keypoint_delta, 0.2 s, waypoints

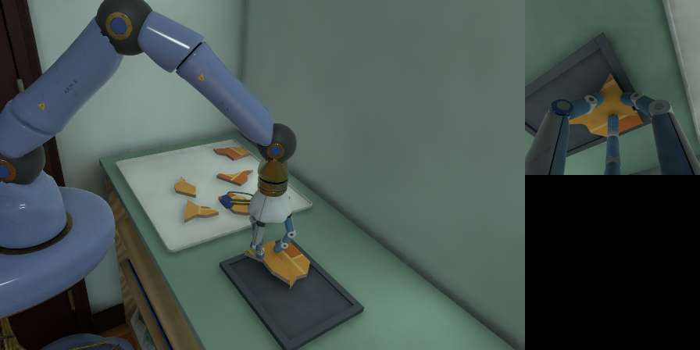R 51 566 665, 0 100 0, 45 0 89, 31, tips 0 -23 147, 20 11 147, -21 13 148. Base. Camera 616, 4 50 86, 100 -8 0

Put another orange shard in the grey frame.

R500504499507500513493500487t500518493i481489489m522486488 B500500500
